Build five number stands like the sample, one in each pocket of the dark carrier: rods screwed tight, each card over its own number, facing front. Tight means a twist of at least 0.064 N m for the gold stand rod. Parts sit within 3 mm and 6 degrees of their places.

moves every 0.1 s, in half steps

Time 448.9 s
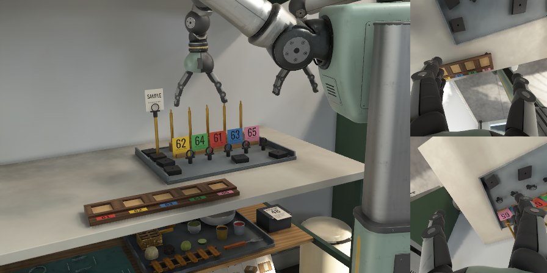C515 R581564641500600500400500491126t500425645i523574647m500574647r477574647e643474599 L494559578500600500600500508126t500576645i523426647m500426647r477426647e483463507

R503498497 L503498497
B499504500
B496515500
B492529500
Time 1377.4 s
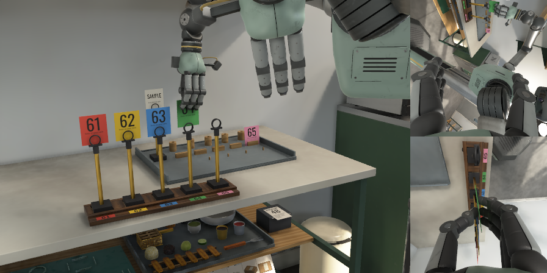C515 R486557551491599486549492413000t500493645i523506647m500507646r477508646e551468604 L525506407517547587492413549126t500576645i523426647m500426647r477426647e598452356

R503512501t500509496i500492497r500494498
R503512501
R503510503
R503506503
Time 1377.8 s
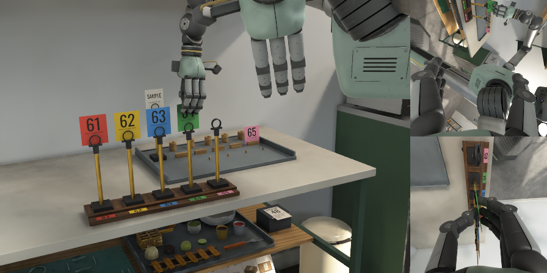C515 R486560551491599486549492413000t500493645i523506647m500507646r477508646e550470604 L525506407517547587492413549126t500576645i523426647m500426647r477426647e598452356

R503504501
hold
hold
R504498500
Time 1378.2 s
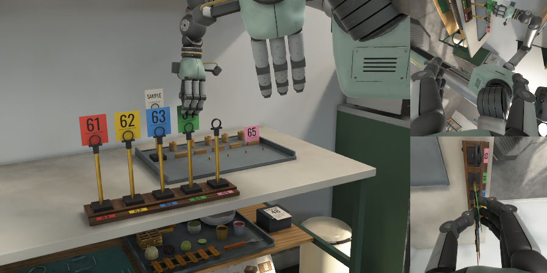C515 R486561551491599486549492413000t500493645i523506647m500507646r477508646e550470604 L525506407517547587492413549126t500576645i523426647m500426647r477426647e598452356

hold
hold
hold
R503500501500502500500
R501500502500506500500
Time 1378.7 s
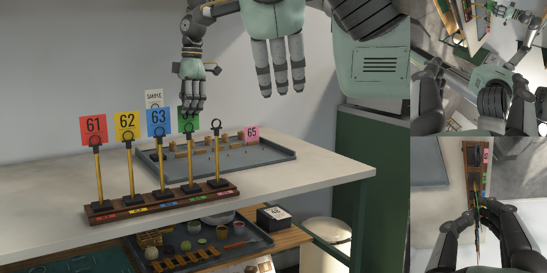C515 R486561551491599486548492413000t500493645i523506647m500507646r477508646e550470604 L525506407517547587492413549126t500576645i523426647m500426647r477426647e598452356

R501498502500510500500
R503498501500512500500
R504498500500512500500
R504500500500512500500
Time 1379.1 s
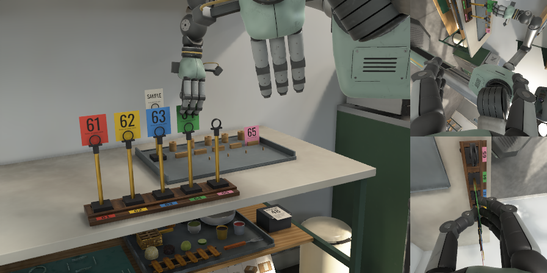C515 R486561551490599487541492409000t500493645i523506647m500507646r477508646e550471604 L525506407517547587492413549126t500576645i523426647m500426647r477426647e598452356

R503500501500510500500
R503498503500508500500
R503500503
hold
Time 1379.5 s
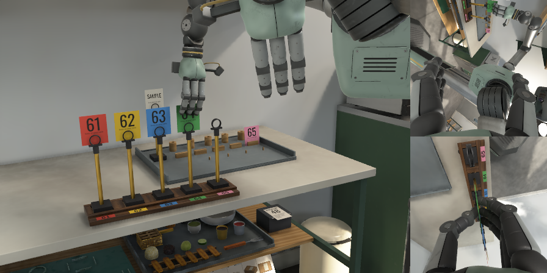C515 R486561551489599487536492407000t500493645i523506647m500507646r477508646e550471604 L525506407517547587492413549126t500576645i523426647m500426647r477426647e598452356

R503502501
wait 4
Rt500505498i500497498m500498499r500496498
Rt500499500i500499500m500499500r500499500
R503500501i500501500m500501500r500501500
Rm500501500
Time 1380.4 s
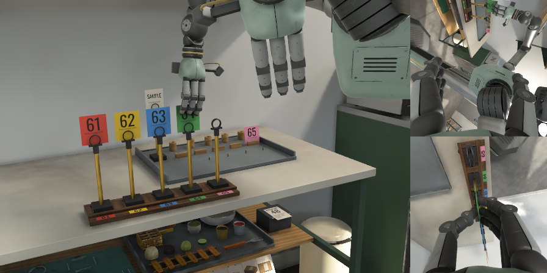C515 R486561551489599487536492407000t500491645i523507647m500508646r477509646e550471604 L525506407517547587492413549126t500576645i523426647m500426647r477426647e598453356

Rt500499500i500501500m500502500r500502500
Ri500502500
Rt500495500i500506500m500505500r500505500
Rt500491499i500509499m500509500r500508500
R503498501t500489499i500511499m500512500r500511500
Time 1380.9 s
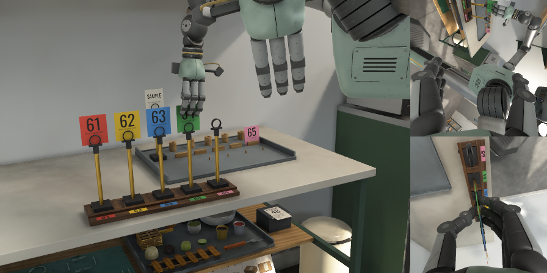C515 R486561551489599487536492407008t500487645i523512647m500513646r477514646e550471604 L525506407517547587492413549126t500576645i523426647m500426647r477426647e598452356

Rt500489500i500511500m500511500r500511500
Rt500492500r500507500
Rm500502500r500502500
R503498501
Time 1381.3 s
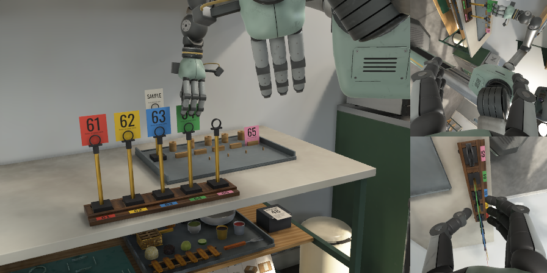C515 R486561551489599487536492407028t500477645i523522647m500523646r477523646e550471604 L525506407517547587492413549126t500576645i523426647m500426647r477426647e598452356

R503494501
R504488500
R504480500
R504472500
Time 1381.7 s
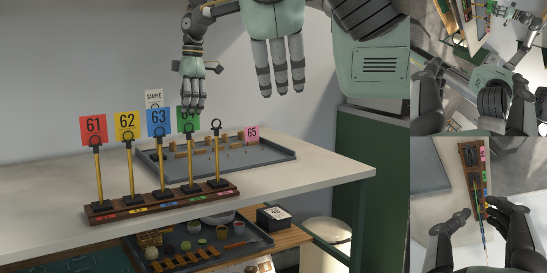C515 R486559551489599487536492407028t500476645i523522647m500522646r477523646e550470604 L525506407517547587492413549126t500576645i523426647m500426647r477426647e598452356

R503462503e507476497
R505456507
R505462517
R504470533501500502500
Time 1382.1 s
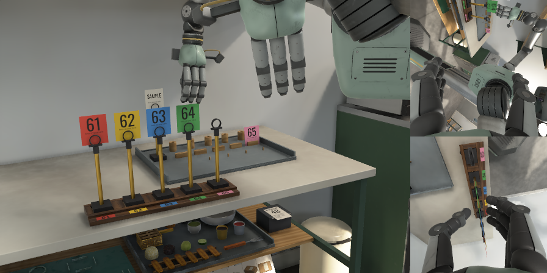C515 R486551552489599487536492407028t500476645i523522647m500522646r477523646e553466604 L525506407517547587492413549126t500576645i523426647m500426647r477426647e598453356

R498486555501498502500
R497504573
R502518584503498501500
R507528586503498501500e528512525
